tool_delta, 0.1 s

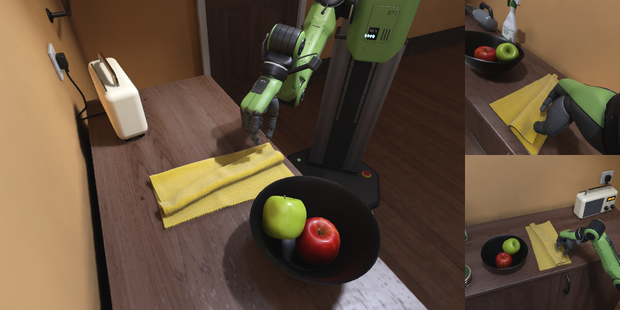R 64 413 530, 8 99 -14, -74 -4 -67, 13, tips 16 27 124, 15 67 125, 6 43 74, -10 40 66. Camera 484, -1 66 75, 100 2 0

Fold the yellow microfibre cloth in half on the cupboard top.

R497482527497507506501t500500500i500500500m500500500r500500499
